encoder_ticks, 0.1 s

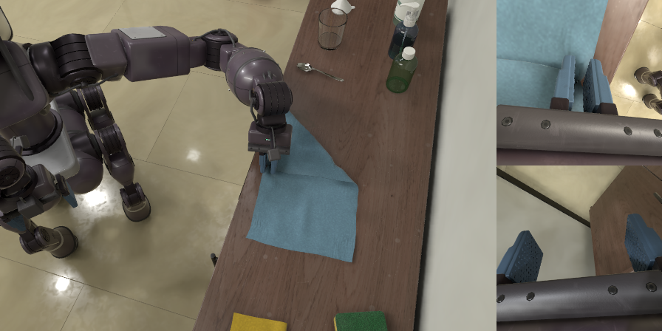R joints 135 35 -54 112 -83 112 -72, 587 75 955, 0 0 -100, 0 100 0, 94. L joints 26 73 46 106 -94 92 -26, 650 544 831, 34 -25 -91, -59 -81 0, 14. Torso joints 10. Camera 1108 295 1691, -48 20 -85, 47 88 -5
3583,2443,1430,3320,1102,3326,1225,94,2347,2876,2567,3253,976,3091,1753,14,10

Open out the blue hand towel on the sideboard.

3583,2443,1430,3320,1102,3326,1225,94,2347,2876,2566,3253,976,3091,1753,11,10
